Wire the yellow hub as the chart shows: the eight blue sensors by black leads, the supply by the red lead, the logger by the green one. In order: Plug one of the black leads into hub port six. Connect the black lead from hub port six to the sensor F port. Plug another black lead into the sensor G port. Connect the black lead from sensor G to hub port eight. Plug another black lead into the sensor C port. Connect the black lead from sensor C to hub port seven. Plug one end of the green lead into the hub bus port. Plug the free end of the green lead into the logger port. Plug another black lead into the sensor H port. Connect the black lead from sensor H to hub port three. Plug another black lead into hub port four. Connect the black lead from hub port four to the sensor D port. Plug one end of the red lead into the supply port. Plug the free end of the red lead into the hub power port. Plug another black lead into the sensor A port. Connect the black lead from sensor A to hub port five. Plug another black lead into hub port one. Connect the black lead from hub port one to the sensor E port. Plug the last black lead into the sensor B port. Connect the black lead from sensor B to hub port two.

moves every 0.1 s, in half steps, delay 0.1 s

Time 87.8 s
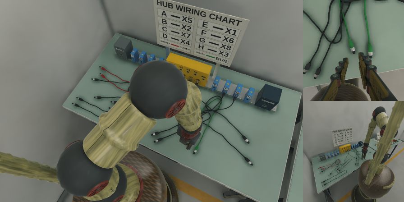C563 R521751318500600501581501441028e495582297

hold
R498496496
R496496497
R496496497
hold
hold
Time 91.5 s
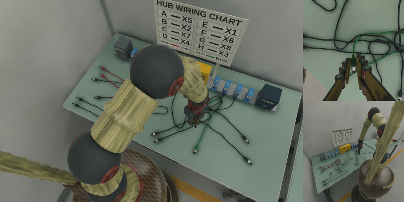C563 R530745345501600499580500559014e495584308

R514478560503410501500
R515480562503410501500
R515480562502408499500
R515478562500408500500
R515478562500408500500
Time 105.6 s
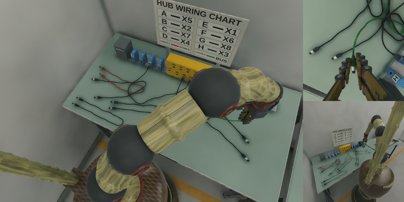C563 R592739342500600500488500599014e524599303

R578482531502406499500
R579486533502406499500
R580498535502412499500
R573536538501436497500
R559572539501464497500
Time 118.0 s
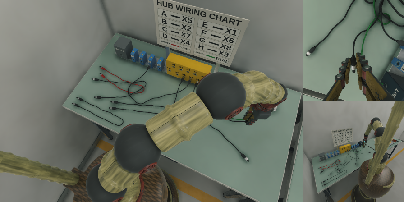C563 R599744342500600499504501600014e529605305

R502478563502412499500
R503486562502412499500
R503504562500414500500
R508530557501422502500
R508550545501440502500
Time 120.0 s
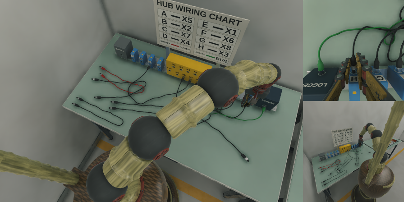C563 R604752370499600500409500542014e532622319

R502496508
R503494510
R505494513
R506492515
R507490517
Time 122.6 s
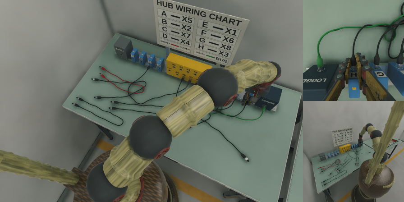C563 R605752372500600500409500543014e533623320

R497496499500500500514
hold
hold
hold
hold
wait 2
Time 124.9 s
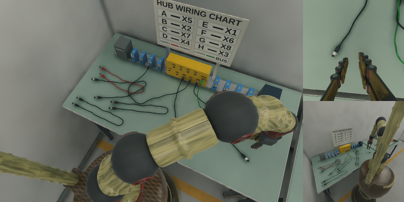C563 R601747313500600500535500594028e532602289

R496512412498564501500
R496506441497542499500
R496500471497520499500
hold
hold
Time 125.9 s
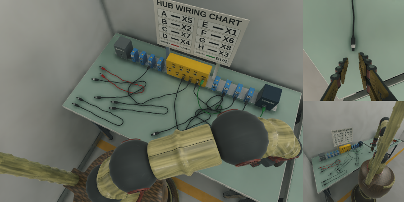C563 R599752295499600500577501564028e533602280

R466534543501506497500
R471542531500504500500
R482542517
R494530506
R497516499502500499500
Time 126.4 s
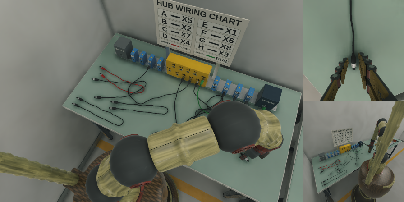C563 R592761304500600499579501561028e533606286

hold
hold
hold
R497496499500500500479
hold
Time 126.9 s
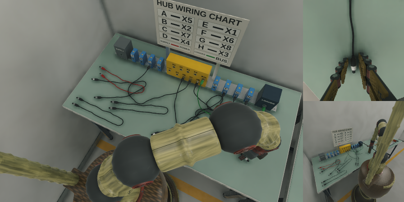C563 R592764304500600500579500561028e534608286

hold
hold
hold
hold
hold
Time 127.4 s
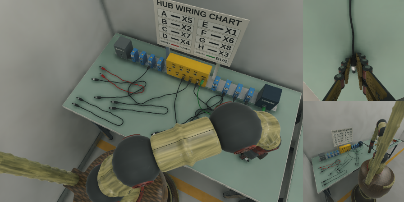C563 R592764304500600500579500561014e534608286

hold
R497492499
R497476499
R495456503
R482432521500492500500
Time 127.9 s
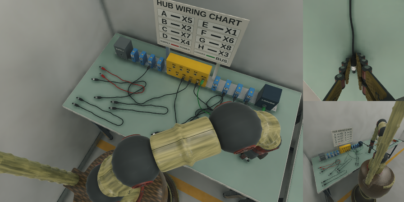C563 R592762304500600500579500561014e533607286

R463418545500482500500
R444428573500462500500
R431450591500442500500
R425466601499430503500
R423470602499428503500
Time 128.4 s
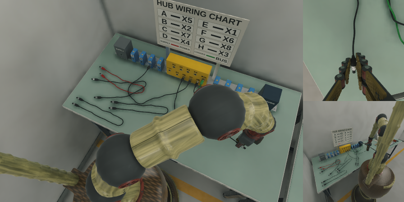C563 R582746318501600500562499579014e521594292

R423472602501428502500
R422470601503428501500
R422470601501428502500
R423470602501428502500
R423472602501428502500
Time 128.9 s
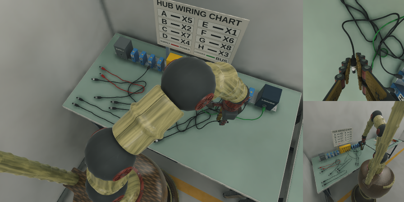C563 R563739344501600499503501600014e508588304

R423470602501428502500
R423470602501428502500
R421470603501428502500
R421470603501428502500
R423470602501428502500
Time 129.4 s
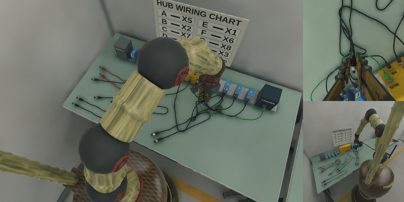C563 R546733368501600499448501585014e496586315

R423474602502436504500
R428480602502448504500
R441502597501468502500
R456528587
R478544561
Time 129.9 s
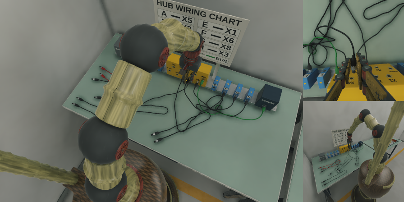C563 R527727395500600499411501546014e487589327

R499542532
R506526506504500500500
R504508495
hold
R501496497500500500500
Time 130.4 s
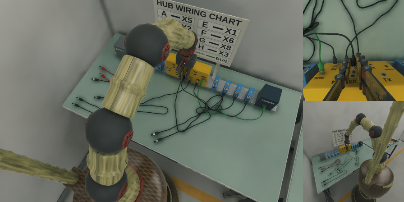C563 R523737406500600500410500544014e487596335

hold
hold
R504496500
R508494502500498500500
R509494504
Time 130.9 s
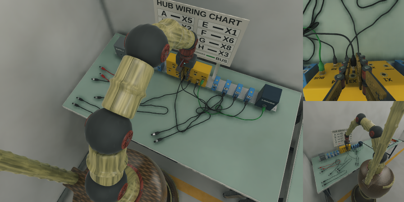C563 R523737406500600500410500544014e488596335

R508496507500498500500
R506496508
R505498509
R506496511
R507496512
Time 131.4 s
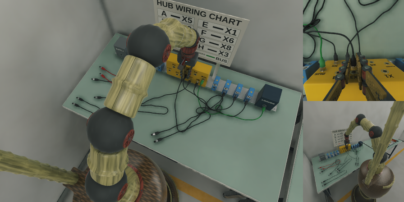C563 R525736408500600499409501543014e488598336

R508494514
R508494514
R509492518
R510492522
R510492522
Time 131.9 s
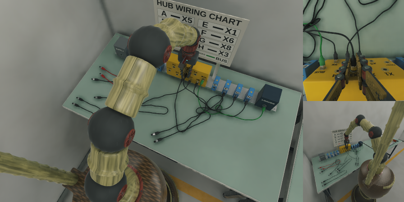C563 R526736410500600498409501543014e489600338

R501496497502500499500
R499494498
hold
hold
hold
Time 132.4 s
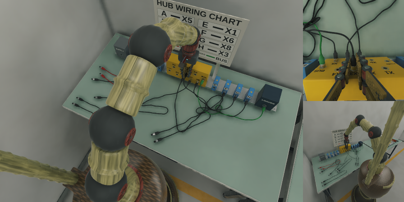C563 R526736410500600498410501543014e489600338

hold
R498492496504500500500
R497492495
hold
hold
R498496496
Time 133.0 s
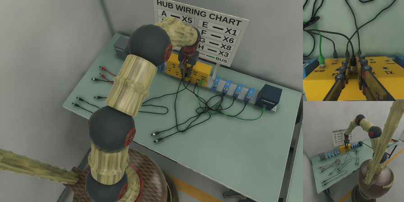C563 R526736410500600499410500543014e489599337

hold
hold
hold
R501496497
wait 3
R499498498500500500514
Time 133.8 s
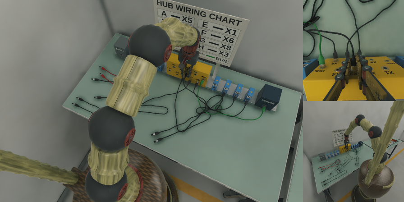C563 R526736410500600500410500543014e489599337

hold
hold
hold
hold
hold
R500490496
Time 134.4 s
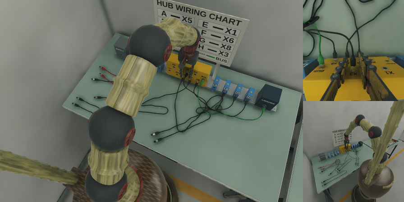C563 R526737410500600499410500543028e489599337

R498470492
R492452481500496500500
R478442455502486499500
R464452429500470500500
R455480406500444500500
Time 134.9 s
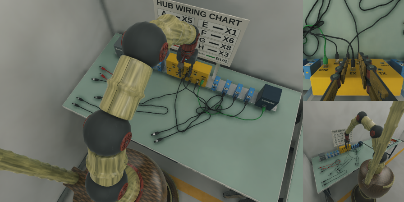C563 R523728405500600500407500536028e486592332

R449512396498422501500
R445532393498412501500
R447534397498412501500
R446534395498412501500
R446532395500410500500
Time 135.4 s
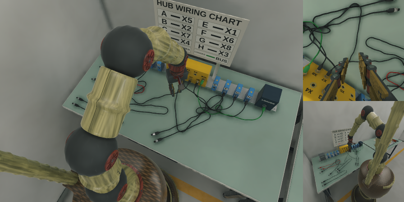C563 R511731381501600500403501475028e479582319

R445532393500410500500
R446530395498412501500
R446532395498412501500
R447532397498410501500
R448532394498410501500
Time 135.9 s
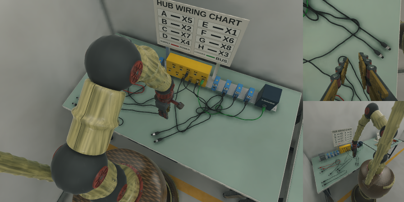C563 R495741352501600501457501410028e474578309

R446532395500412500500
R447532397500414500500
R452528406498422501500
R464520429498442501500
R476514451500462500500
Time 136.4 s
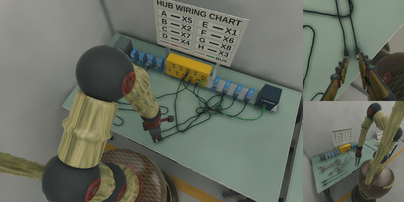C563 R483749329500600501525500403028e471578304

R489506474500482500500
R496500488
hold
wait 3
R503498496
hold
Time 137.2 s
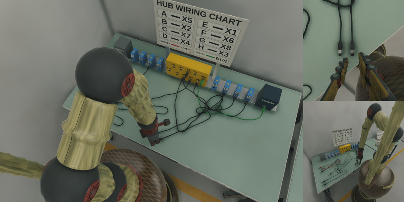C563 R480751322500600500541500409028e471579303

R503498496
hold
hold
R502500499
R511506503
R524516510500502500500
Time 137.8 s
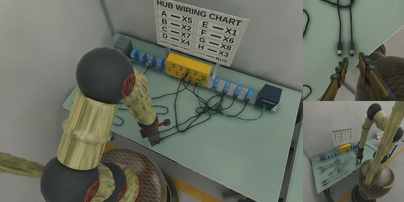C563 R480751322500600500541500409028e471579303

R534532516498504501500
R536546517499504503500
R524548512
R511538503502502499500
R500518496
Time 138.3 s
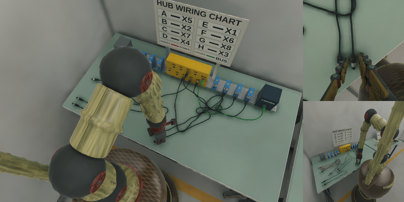C563 R487760326499600499539500408028e479588311

R498504496
hold
hold
R502498499500500500480
hold
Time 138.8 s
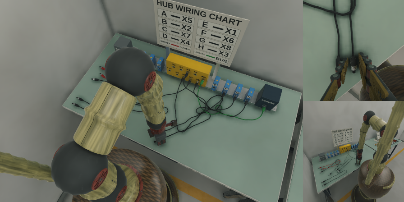C563 R487764326500600500538500408028e480591313

hold
hold
hold
hold
hold
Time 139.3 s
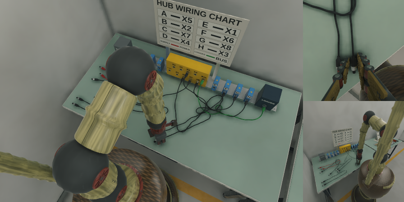C563 R487764326500600500538500408017e480591313

hold
hold
hold
R501494497
R501478497
R503458501500502500500
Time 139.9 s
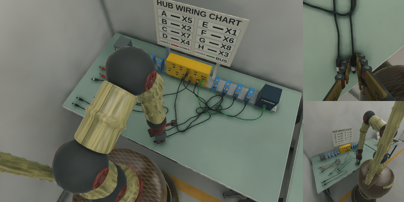C563 R487763326500600500538500408014e480590313

R513434520500518500500
R526422540500540500500
R539428561500562500500
R548446572500578500500
R552460581498586501500
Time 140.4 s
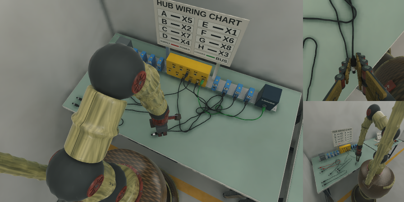C563 R491750332500600500520500402014e476579306

R553464583500588500500
R552462581500588500500
R550462577502588499500
R551460579502588499500
R550462577502588499500
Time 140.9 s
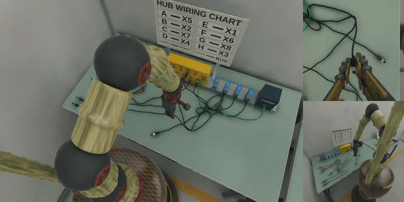C563 R505739355500600500440499420014e479578310

R551462579502586499500
R552464581502586499500
R552464581500588500500
R551464579500588500500
R552466581502586499500
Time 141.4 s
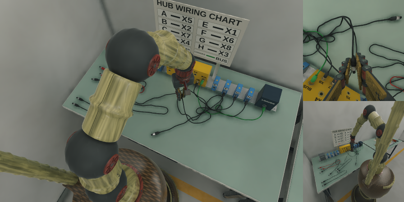C563 R518730376500600500401500486014e483581316

R551472584502582499500
R550504580502558499500
R543538572502530499500
R528556548502510499500
R513546525
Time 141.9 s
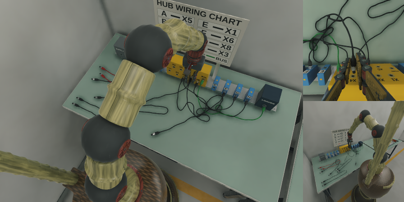C563 R531729398500600499409500542014e490591328

R503524505
hold
hold
Re499526503
hold
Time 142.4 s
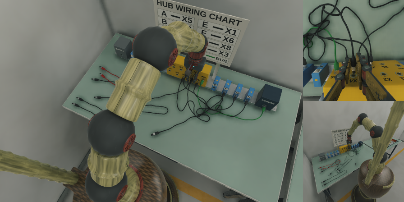C563 R533736401500600500410500543014e492596332

hold
hold
hold
hold
hold
R500496496
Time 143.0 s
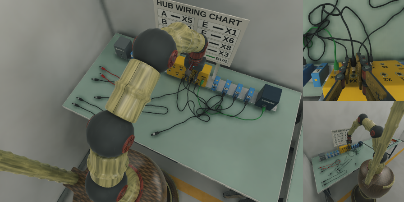C563 R533736401500600500410500543014e492597332

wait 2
R499496498
hold
R500496500
R505496502
R507496505
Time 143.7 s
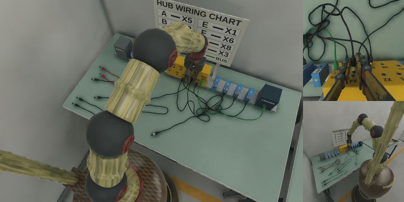C563 R533736401500600500410500543014e492597332

R508496507
R506498508
R505498509
R505496509500500500500
R506492511
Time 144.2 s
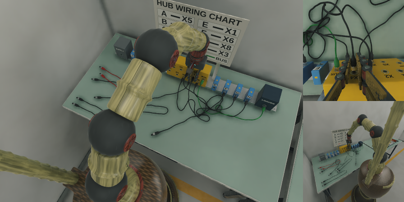C563 R535736403500600500410500543014e493599333

R507492512
R508492514
R508490516
R510490519
R512490523
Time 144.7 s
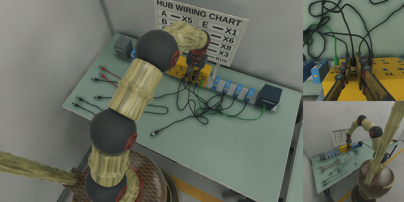C563 R535736404499600498410500543014e494600335

R512490523
R499498498502500499500
R499498498502500499500
hold
hold
